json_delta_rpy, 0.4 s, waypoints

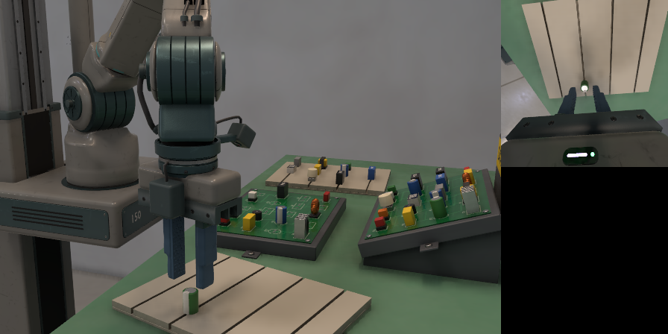R 445 -408 62, -1 1 -100, 96 -28 -1, 32. Camera 699 -936 327, -32 92 -24, 94 33 1

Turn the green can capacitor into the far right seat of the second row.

{"arm": {"position": {"x": 0.1, "y": -0.2, "z": -27.4}, "rotation": {"roll": -0.2, "pitch": -0.1, "yaw": -0.4}}}
